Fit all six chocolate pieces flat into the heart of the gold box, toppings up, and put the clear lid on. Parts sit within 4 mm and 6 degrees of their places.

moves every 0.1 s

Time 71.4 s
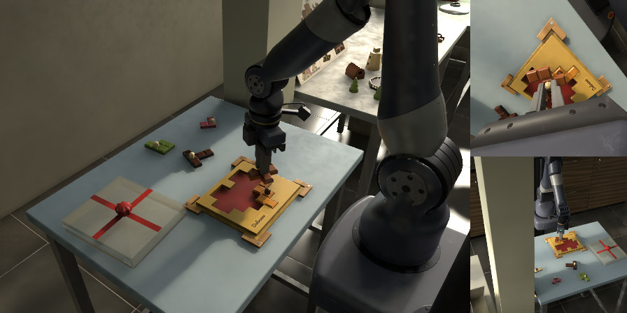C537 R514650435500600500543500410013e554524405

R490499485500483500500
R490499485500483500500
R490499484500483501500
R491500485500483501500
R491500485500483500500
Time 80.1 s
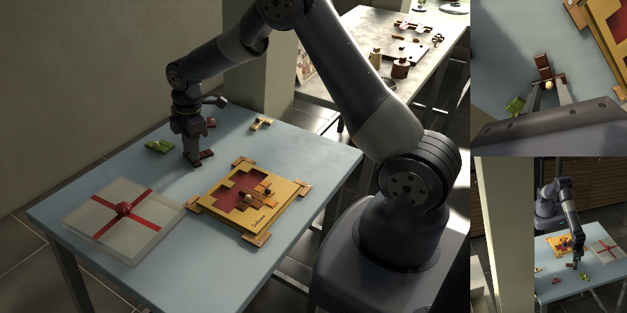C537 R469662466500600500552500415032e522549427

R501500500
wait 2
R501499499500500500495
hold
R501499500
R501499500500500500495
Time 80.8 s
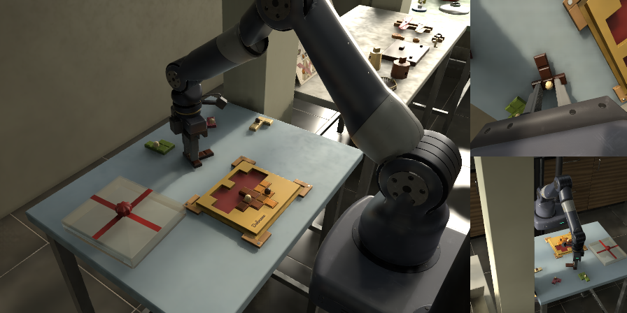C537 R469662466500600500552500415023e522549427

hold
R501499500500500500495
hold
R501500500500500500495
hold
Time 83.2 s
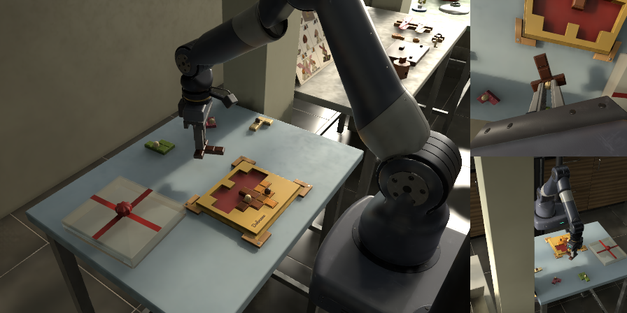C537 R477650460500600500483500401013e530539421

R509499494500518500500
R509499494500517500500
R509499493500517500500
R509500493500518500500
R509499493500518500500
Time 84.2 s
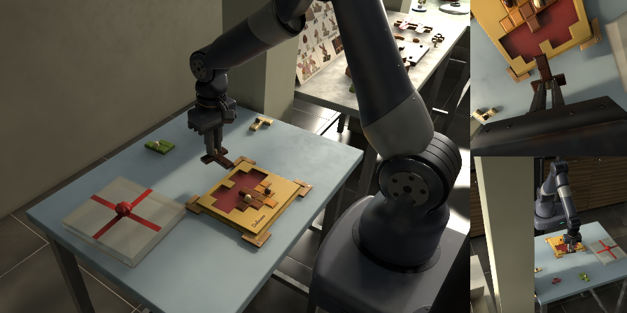C537 R486650453500600501425500434013e536534416

R509500493500518500500
R509499494500518500500
R509499494500518500500
R509499494500517500500
R509500493500517500500
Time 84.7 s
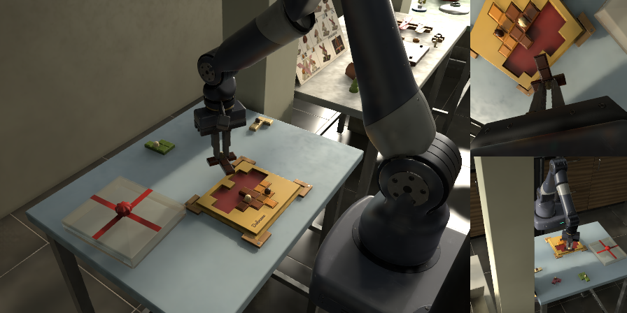C537 R490650450500600501407501462013e539532414

R508499493500517501500
R509499493500518500500
R509499494500518500500
R508500494500517500500
R509500494500518500500
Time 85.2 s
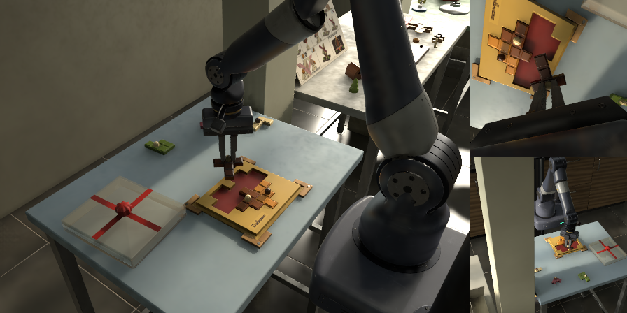C537 R494650446500600501400500495013e541530412

R509500494499518500500
R509499494500517500500
R509499494500517500500
R508499494500518500500
R509500494500518500500
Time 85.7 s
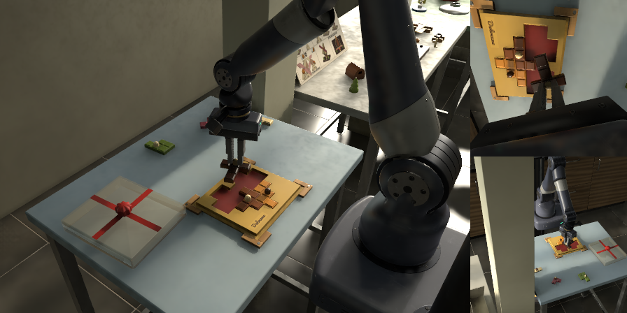C537 R499650443500600500404500529013e544528410

R509500493500517500500
R509500493500517500500
R507502494500517500500
R505509496500513500500
R503516498500508500500
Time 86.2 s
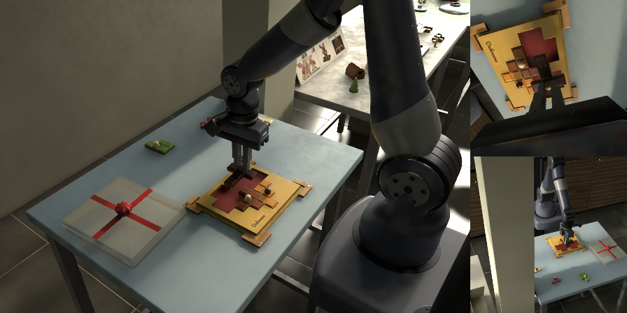C537 R502652440500600500415500553013e545527409

R502514499500504500500
R501509500
R501504500
hold
R501499500500501501500
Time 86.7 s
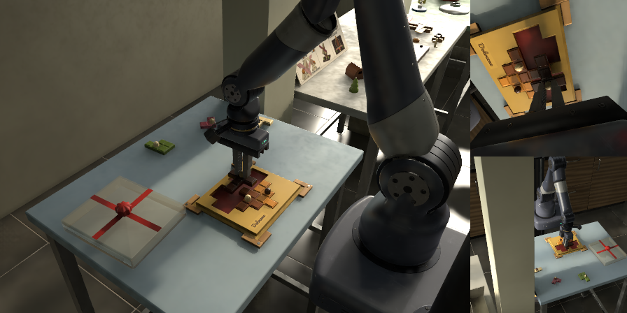C537 R503656440501600500417500556013e542529411

hold
R501499500500500500500
hold
R500500500
R501501500
R502502500500501500500
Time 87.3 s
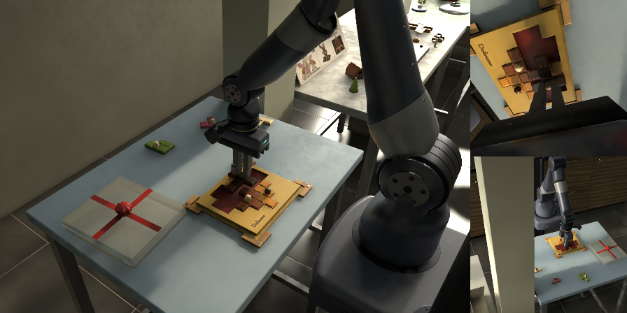C537 R503657440500600500418500557013e542529411

R502503500
R501504501
R501504501
R501504500
R501505499
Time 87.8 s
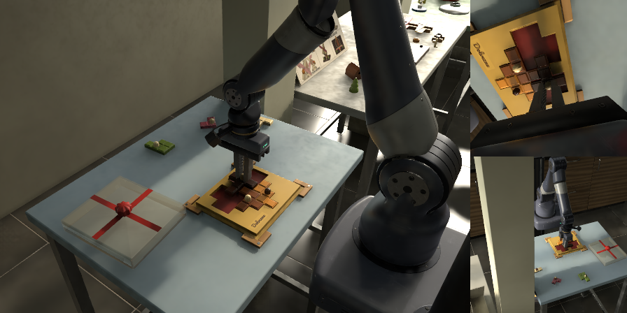C537 R503659440500600500418500558013e541530412

R500504499
R500504500
hold
R501501500
R501500500
hold
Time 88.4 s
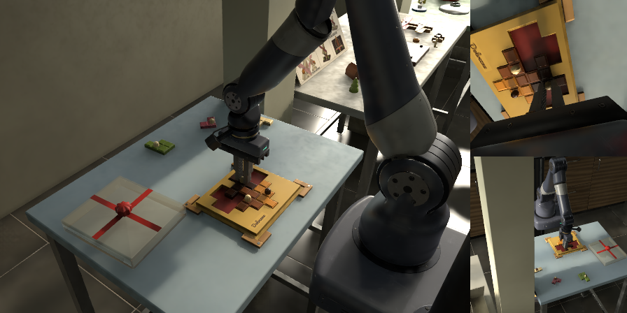C537 R503661440500600500418500558013e540531413

hold
R501500500500500500519
hold
hold
hold
R500499500
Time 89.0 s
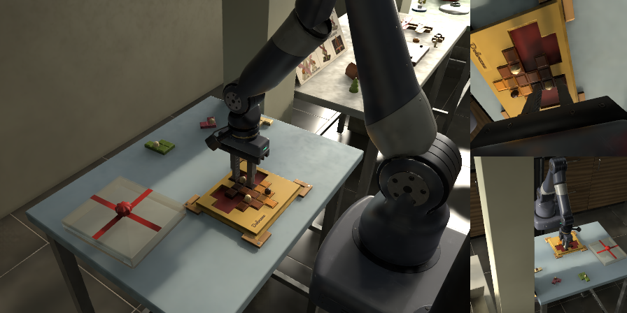C537 R503661440500600500418500558032e540531413

hold
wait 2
R501498500
R501494500
R501488500
R500482500
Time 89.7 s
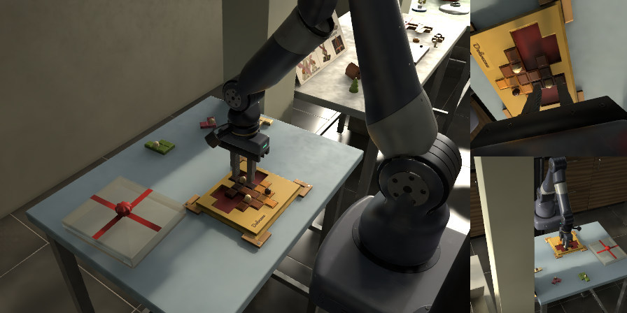C537 R503659440500600500418500558032e542530412

R501482500
R501487500
R501493500
R500497500
hold
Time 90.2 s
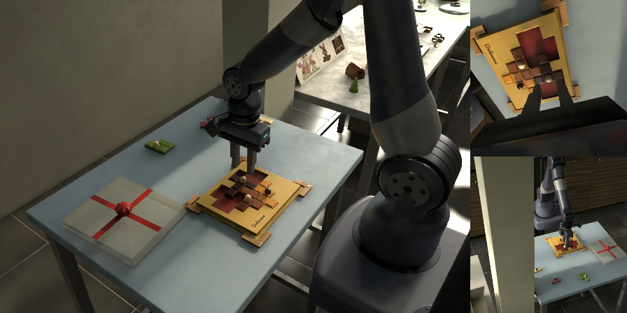C537 R503652440500600500418500558032e545527409

hold
hold
R502499503
R502499507
R503499514500499500500
R504499520
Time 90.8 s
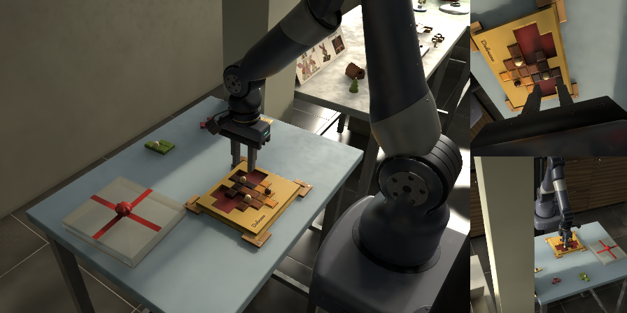C537 R504652443500600500418500557032e545528411

R505499527500499500500
R506498532500498500500
R506498536500498500500
R506497538500498500500
R507497538500498500500
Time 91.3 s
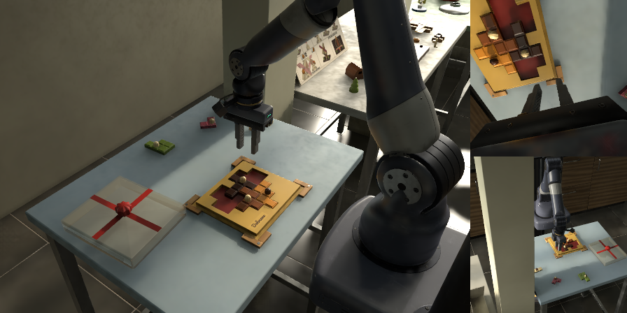C537 R506651461500600500416501554032e546531419

R508497539501497500500
R508499539
R507501538500498500500
R507503538500498500500
R507504538501497500500
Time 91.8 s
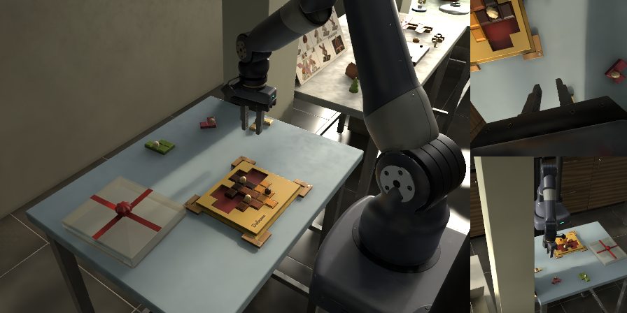C537 R510652482500600500414501551032e546536431

R508504538501497500500
R508504537
R507504534500498500500
R506503532
R506503526501498500500
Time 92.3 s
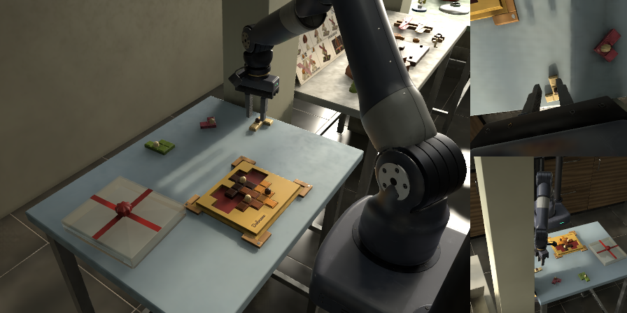C537 R513654500500600500412501547032e546545443

R504502520
R503501513
R502500507
hold
hold
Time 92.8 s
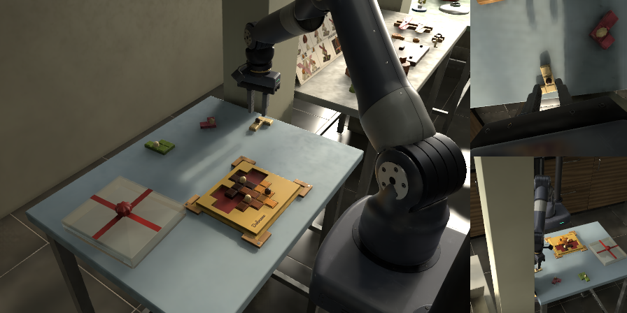C537 R515655509500600500411500546032e546548446

hold
hold
hold
R500499499
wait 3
R501501499
R501502500
R502505501500501500500
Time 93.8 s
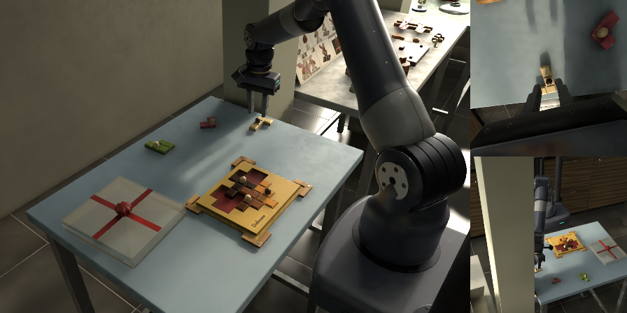C537 R515656509500600501411500546032e546548446

R502507501500502500500
R501509501
R501510500
R501510499
R501508499
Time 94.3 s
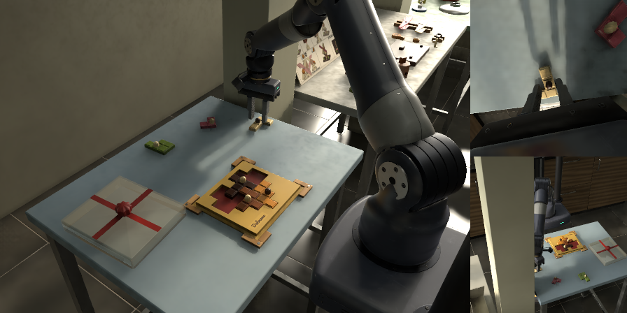C537 R515661509501600500412500547032e545551448

R501505500
R501503500
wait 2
R500499499
hold
R501499499500500500495
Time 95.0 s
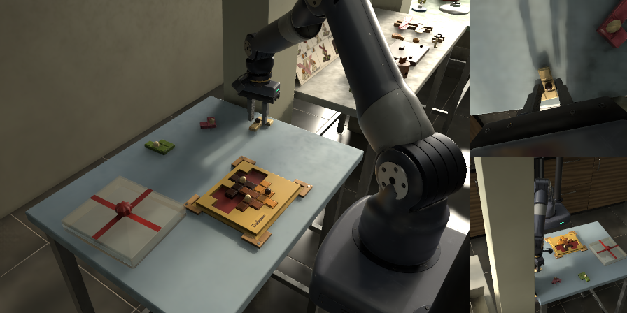C537 R515662509501600500412500547032e545552449

hold
hold
R500499499500500500495
hold
R500499500500500501495
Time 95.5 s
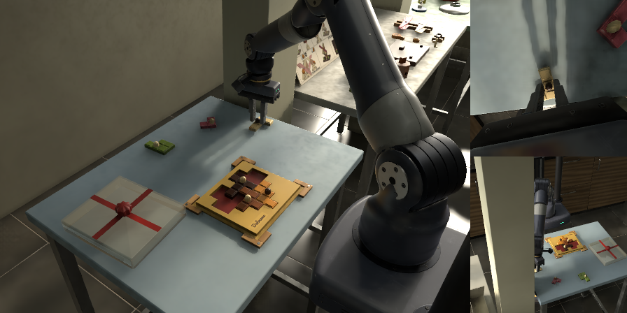C537 R515662509501600500412500547017e545552449

hold
R501500499500500500495
R501500499
R501500499500500500496
hold
R501500499500500500496
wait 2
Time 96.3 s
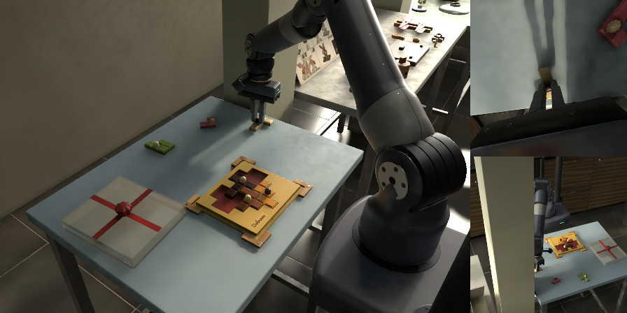C537 R515662509500600500412500547013e545551449

R500495499
R500490499
R499481497500498500500
R499475494500496500500
R497478484500491500500
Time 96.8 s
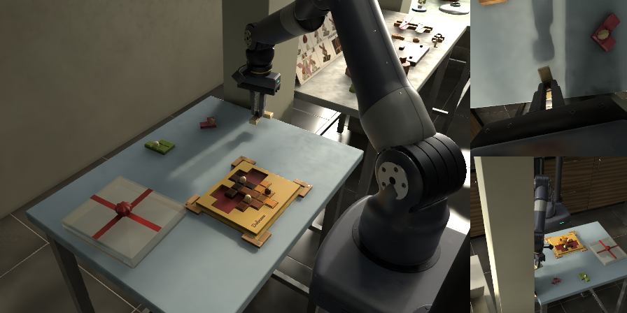C537 R514654507500600500410500543013e546548446

R495485474500485500500
R493491469500483500500
R493494469500482500500
R494496469500482500500
R496496471499482500500
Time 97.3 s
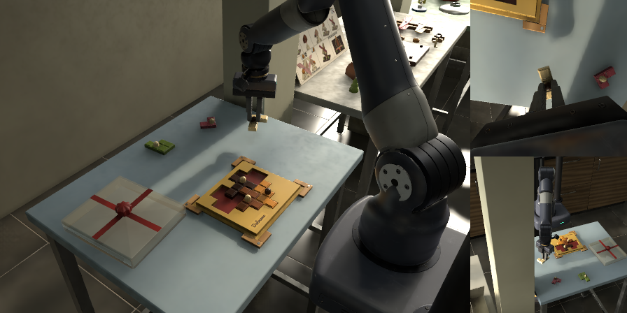C537 R511650491500600501401500512013e546539435

R496497476499483500500
R497498480500483500500
R497499482500482500500
R497499483500482500500
R497500484500482500500
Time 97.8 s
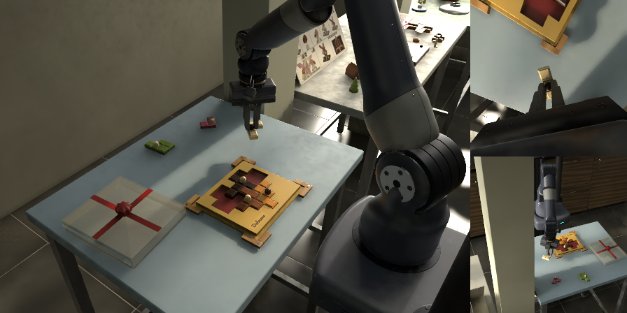C537 R509650480500600501402500478013e546535429

R498500484500483500500
R498499484500483500500
R497499484500482500500
R497499484499482500500
R498499484499483500500
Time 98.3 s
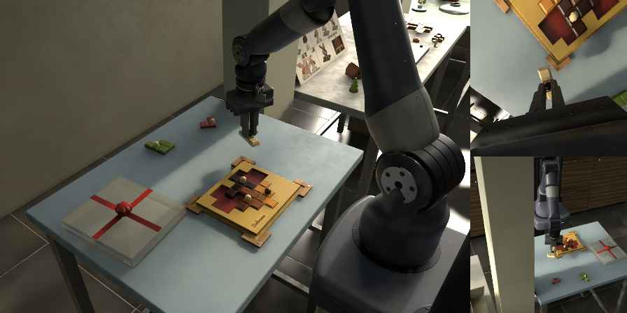C537 R507650472500600500415500447013e546533425

R498499484500483500500
R497500484500483500500
R496500485500482501500
R497499485500482501500
R498499484500483500500
